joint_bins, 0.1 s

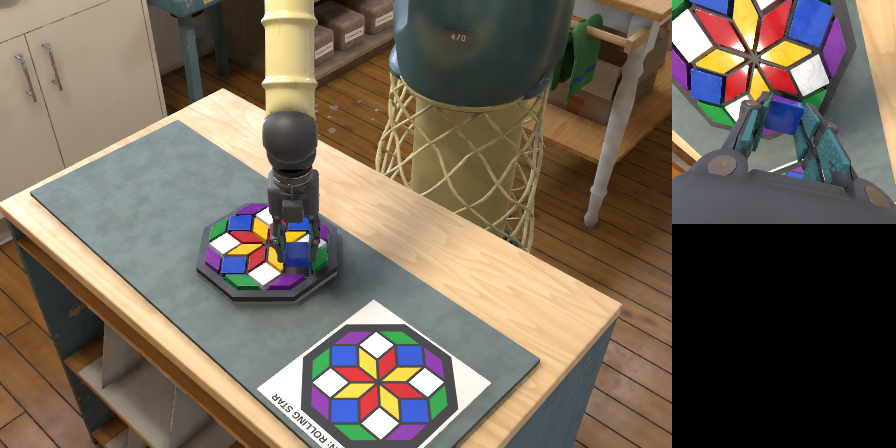R joints 135 3 10 101 -15 -36 -1, 758 -153 86, -1 0 -100, -32 95 0, 40. Torso joints 655. Base. Camera 1649 229 987, -71 -25 -66, -32 95 -1

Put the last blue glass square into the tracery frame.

127 128 128 128 128 129 128 77 128 128 128 128
